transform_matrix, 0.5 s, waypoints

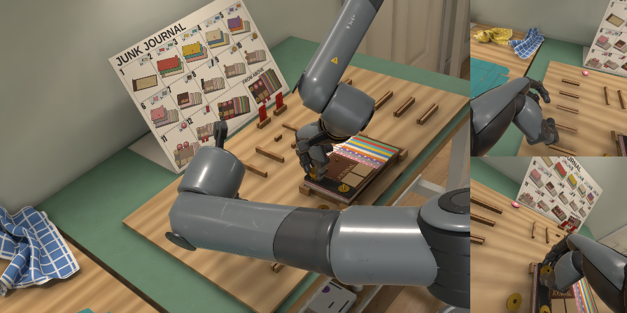R 452 112 874, 0 0 -100, 82 -57 0, 16, tips 17 29 123, 25 60 125, 6 63 124, -13 42 57. L 504 349 942, -12 -62 -78, -86 -33 39, 18, tips 17 -22 107, 26 -70 109, 6 -44 75, -13 -40 67. Base. Camera 58 865 1581, 49 -63 -61, -84 -52 -14
right matrix: 0.571 0.821 0.002 0.452 0.821 -0.571 0.002 0.112 0.003 0.001 -1.000 0.874; gripper: 0.016; thumb: 0.017 0.029 0.123; index: 0.025 0.060 0.125; middle: 0.006 0.063 0.124; ring: -0.013 0.042 0.057
left matrix: 0.499 -0.859 -0.115 0.504 -0.712 -0.331 -0.619 0.349 0.494 0.391 -0.777 0.942; gripper: 0.018; thumb: 0.017 -0.022 0.107; index: 0.026 -0.070 0.109; middle: 0.006 -0.044 0.075; ring: -0.013 -0.040 0.067
base: 0.000 0.000 0.000

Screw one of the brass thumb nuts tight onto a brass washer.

right matrix: 0.917 0.399 -0.001 0.451 0.399 -0.917 0.000 0.110 -0.001 0.000 -1.000 0.873; gripper: 0.001; thumb: 0.020 0.048 0.117; index: 0.024 0.049 0.121; middle: 0.006 0.054 0.121
left matrix: 0.499 -0.859 -0.115 0.503 -0.712 -0.331 -0.619 0.347 0.494 0.391 -0.777 0.943; gripper: 0.019; thumb: 0.018 -0.022 0.107; middle: 0.006 -0.044 0.074
